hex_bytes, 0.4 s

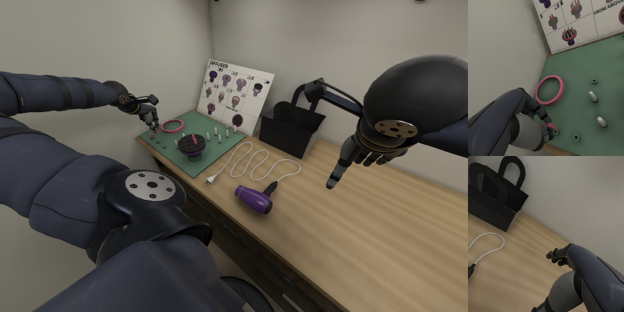R 241 262 227, 0 100 0, 76 0 65, 96, tips 15 -12 123, 21 106 124, 4 106 125, -13 107 122, -28 104 102. L -341 392 571, 0 100 0, -2 0 -100, 0, tips 15 -36 124, 16 -57 126, 7 -45 62, -10 -42 56, -22 -42 51. Base. Head 49 44. Camera 497, 0 70 71, 100 0 0

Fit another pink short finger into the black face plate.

8008008008008008000008008008008008008008008008008008008008008008009808D560480C7E5756FFF800800800800800800800800800800800800800800800800800800800800
